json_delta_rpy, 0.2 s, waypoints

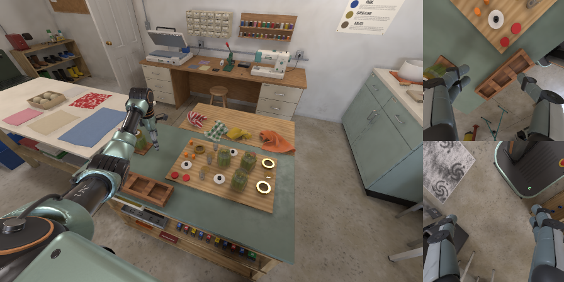R 49 -297 736, -17 -5 -98, 61 78 -15, 126, tips 0 -75 146, 12 74 147, -12 74 147. L 571 506 1126, 0 0 -100, -72 -69 0, 84, tips 0 51 146, 12 -50 147, -12 -50 147. Base. Camera 122 41 1683, 68 26 -69, 37 -93 1

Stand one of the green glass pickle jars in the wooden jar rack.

{"right": {"position": {"x": 3.7, "y": -3.6, "z": -1.8}, "rotation": {"roll": 0.6, "pitch": 0.1, "yaw": 0.0}, "thumb": {"thumb_x": 0.0, "thumb_y": 0.1, "thumb_z": 0.0}, "index": {"index_x": 0.0, "index_y": -0.1, "index_z": 0.1}, "middle": {"middle_x": 0.0, "middle_y": -0.1, "middle_z": 0.1}}, "left": {"position": {"x": 5.6, "y": -5.6, "z": -0.5}, "rotation": {"roll": 0.0, "pitch": 0.1, "yaw": 0.3}, "thumb": {"thumb_x": 0.0, "thumb_y": 0.3, "thumb_z": 0.0}, "index": {"index_x": 0.0, "index_y": -0.4, "index_z": 0.0}, "middle": {"middle_x": 0.0, "middle_y": -0.4, "middle_z": 0.0}}, "base": {"forward": 40.2, "left": -54.1, "turn_left": -11.6}}
